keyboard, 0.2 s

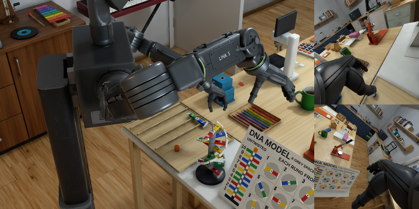R 271 659 937, 0 100 0, 98 0 18, 81, tips 13 -10 103, 18 89 104, 3 89 105, -11 90 102, -24 88 86. L 217 1088 1472, 2 98 -20, -99 -1 -15, 28, tips 12 -11 105, 13 -67 106, 5 -36 62, -8 -33 55, -18 -32 50. Base. Camera 1266, -2 58 81, 100 4 0

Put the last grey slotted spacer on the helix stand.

L> d4 f51 w22 k1 q12 l1
